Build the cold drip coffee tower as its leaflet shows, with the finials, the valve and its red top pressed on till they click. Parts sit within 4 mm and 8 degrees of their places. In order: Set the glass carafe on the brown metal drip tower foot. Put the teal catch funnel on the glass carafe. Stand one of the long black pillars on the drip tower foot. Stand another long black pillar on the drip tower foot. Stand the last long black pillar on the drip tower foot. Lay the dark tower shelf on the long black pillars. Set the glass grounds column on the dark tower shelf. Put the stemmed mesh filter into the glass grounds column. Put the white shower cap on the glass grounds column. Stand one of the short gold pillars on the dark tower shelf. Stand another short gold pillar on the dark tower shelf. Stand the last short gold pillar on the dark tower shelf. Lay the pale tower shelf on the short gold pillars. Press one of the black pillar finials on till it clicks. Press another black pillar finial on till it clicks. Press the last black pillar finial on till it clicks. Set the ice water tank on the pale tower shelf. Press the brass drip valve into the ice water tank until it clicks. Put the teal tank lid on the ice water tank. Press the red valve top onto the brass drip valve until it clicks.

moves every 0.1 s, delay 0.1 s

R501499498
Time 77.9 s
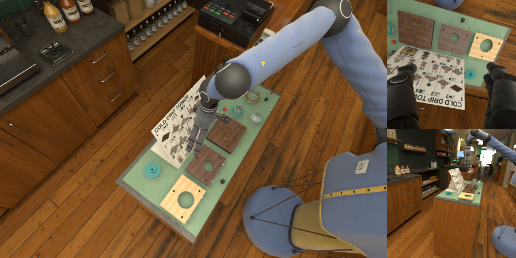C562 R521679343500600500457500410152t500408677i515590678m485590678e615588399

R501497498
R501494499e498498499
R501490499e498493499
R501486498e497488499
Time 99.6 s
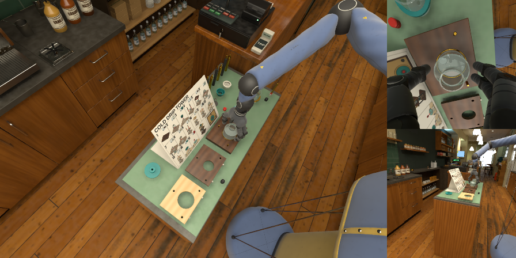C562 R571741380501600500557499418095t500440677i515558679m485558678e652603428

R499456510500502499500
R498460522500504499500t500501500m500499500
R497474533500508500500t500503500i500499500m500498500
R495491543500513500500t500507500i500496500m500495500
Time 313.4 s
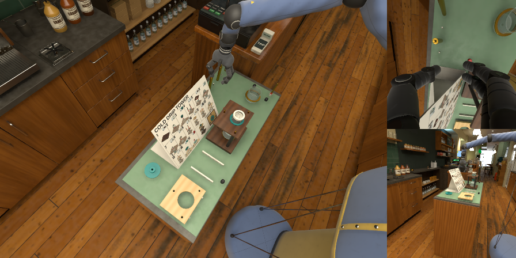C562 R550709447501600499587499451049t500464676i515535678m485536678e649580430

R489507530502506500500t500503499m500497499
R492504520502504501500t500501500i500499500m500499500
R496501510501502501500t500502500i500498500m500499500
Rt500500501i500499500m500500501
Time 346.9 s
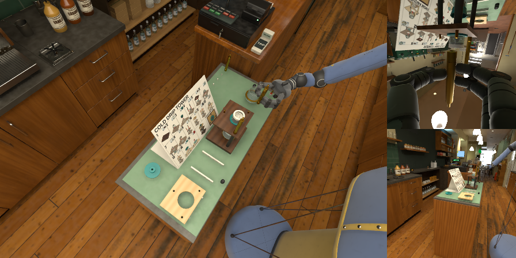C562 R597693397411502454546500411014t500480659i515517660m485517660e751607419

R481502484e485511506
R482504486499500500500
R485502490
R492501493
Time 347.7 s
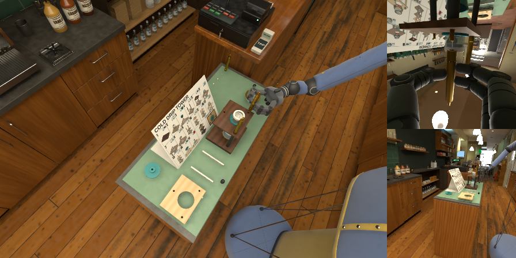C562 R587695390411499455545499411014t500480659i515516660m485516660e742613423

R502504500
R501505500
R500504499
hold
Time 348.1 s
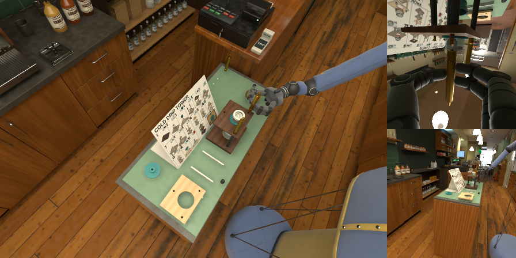C562 R588697390411499455545499411014t500480659i515516660m485516660e742614423

R501499498
hold
hold
R500499499
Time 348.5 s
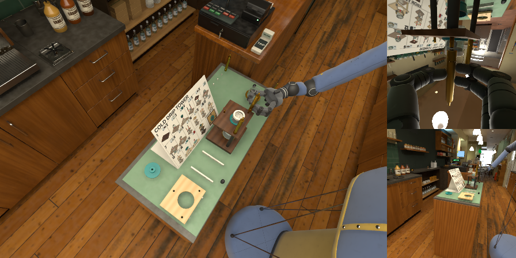C562 R588698390411499455545499411014t500480659i515516660m485516660e741614423

hold
Rt500504498m500496498
hold
R500499498
R501502499
R501504499
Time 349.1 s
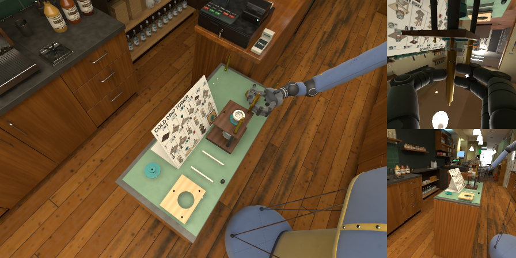C562 R588699390411499455545499411014t500480658i515516660m485516660e741615423

R500504499
R500504498
hold
hold
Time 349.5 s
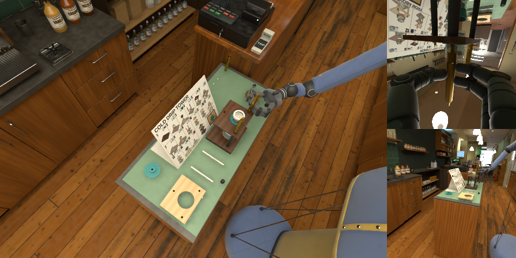C562 R588701390411499455545499411013t500480658i515516660m485515659e740616423

hold
R501501499
R501504499
R500505498
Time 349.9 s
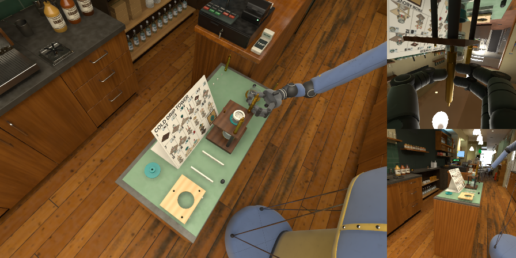C562 R588702391411499455545499411013t500480658i515516660m485515659e740616423

R500505498
hold
hold
hold
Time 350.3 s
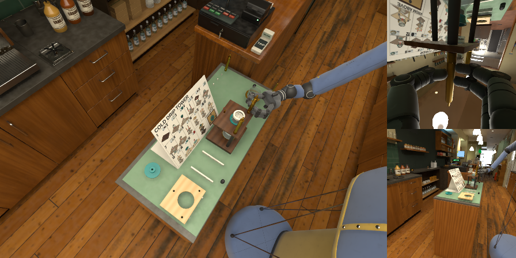C562 R588704390411499455545499411013t500480658i515516660m485515659e739618423

R500499499t500501502i500500502m500500503
R500499499t500486514i500516514m500516514
Rt500461522i500543522m500543522
Rt500440517i500562516m500563516
Rt500446506i500557505m500558505
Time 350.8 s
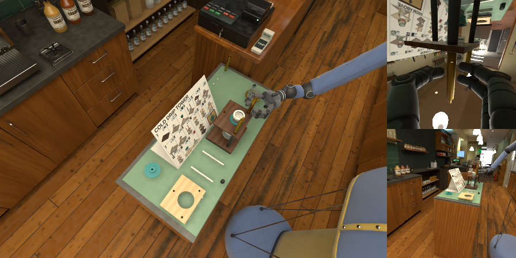C562 R588704391411499455545499411042t500466672i515532674m485531674e739618423

Rt500465497i500535497
Rt500484496i500516496m500516496
Rt500493498i500506498
Rt500498499
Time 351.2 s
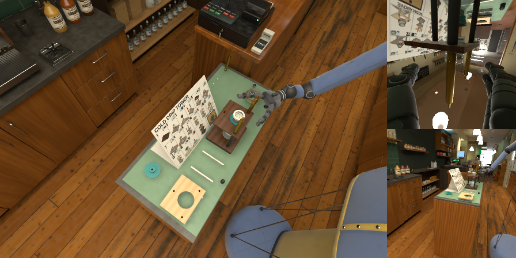C562 R588704391411499455545499411152t500411678i515588679m485588679e739618423

Rt500498500m500501500
hold
hold
hold
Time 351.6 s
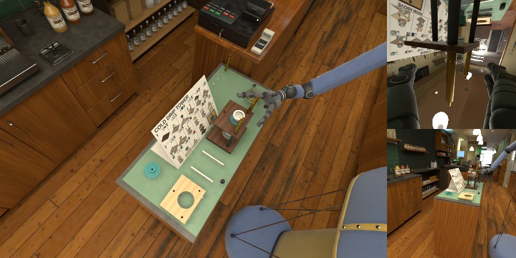C562 R588704391411499455545499411152t500408677i515591678m485591678e739618423

hold
hold
R509498503
R518497508
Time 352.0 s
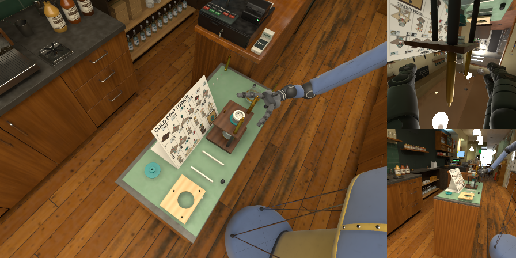C562 R588704391411499455545499411152t500408677i515591678m485590678e739618423

R523496514
R524495519501500500500t500504499i500495500m500496500
R517494523504498496500t500503501i500497501m500498501
R509493527506497492500t500502499i500497500m500498500
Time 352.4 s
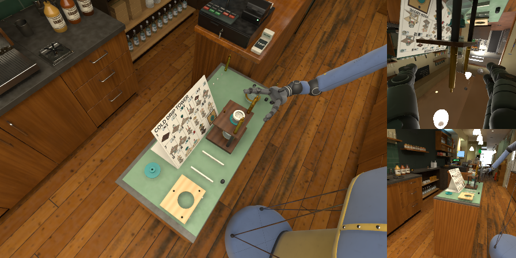C562 R598703398411501454546500411152t500410677i515588678m485588678e745614421

R501492532508495489500t500504500i500496500m500496500
R495491536510495487500t500507499i500492499m500492499
R493490537511495486500t500511499i500489499m500490499
R492490538511494485500t500510499i500489499m500490499
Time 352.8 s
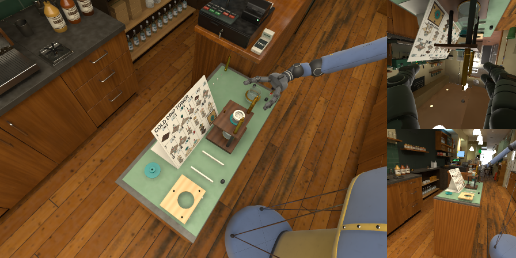C562 R598700414416521450551502414142t500416677i515581678m485581678e750605420

R492489539511494485500t500508500i500489500m500488500
R492490538511495486500t500506500i500492500m500488500
R491490538512495485500t500506500i500494500m500489500e475492512
R491491537511495485500t500506500i500491500e468493514
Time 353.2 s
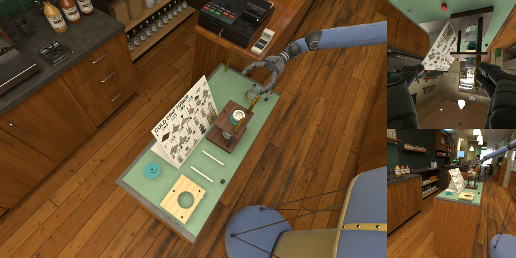C562 R596698431427545449558503419119t500427677i515569678m485567678e747601422

R490490542512494484500t500507500i500488500m500495500
R489491539512494484500t500508500i500487500m500491500
R489494536512494485500t500509500i500488500m500488500
R490496535512493486500t500509500i500494500m500488500
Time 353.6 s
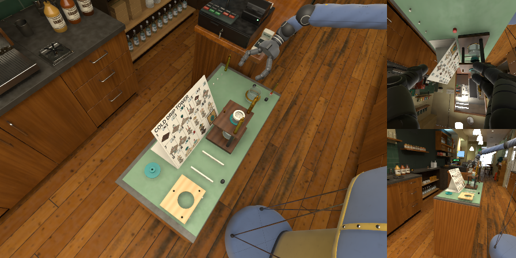C562 R593695449442567452565502424099t500436677i515556678m485559678e733598428

R490498532512491489500t500508500i500495500m500495500
R490499530513489492500t500508500i500495500m500495500
R491500529513488493500t500508500i500495500m500495500
R490501529513487493500t500509500i500495500e443484508
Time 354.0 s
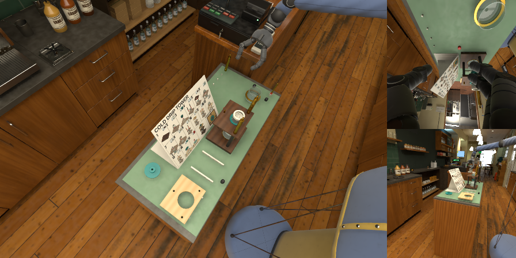C562 R590695465459581458575504434081t500445677i515549678m485550678e713594433

R490503528513487493500t500505500i500495500m500495500e442484504
R489503528514488493500t500505500i500495500m500495500e446487502
R490504528514488494500t500505500i500495500m500495500e448489499
R491505528513487494500t500505500i500495500m500495500
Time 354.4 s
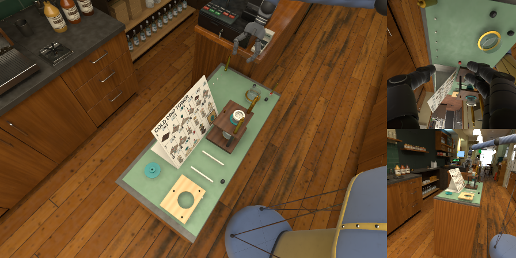C562 R586697478474591467587507451068t500453677i515544678m485544678e692587436

R491504528513488493500t500505500i500495500m500495500
R490504528514488493500t500505500i500495500m500495500
R490506527514488494500t500505500i500495500m500495500
R490506527513488494500t500505500i500495500m500495500
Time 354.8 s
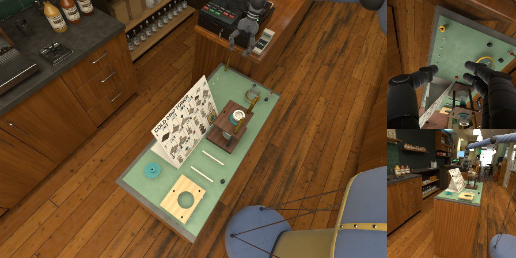C562 R583700492487597480595506469057t500459677i515538678m485538678e673583435

R490507526513487494500t500505500i500495500m500495500
R491509524513488494500t500505500i500496500m500495500
R493516520511491496500t500502500i500499500m500499500
R495522515508494497500t500505499i500497500m500496500
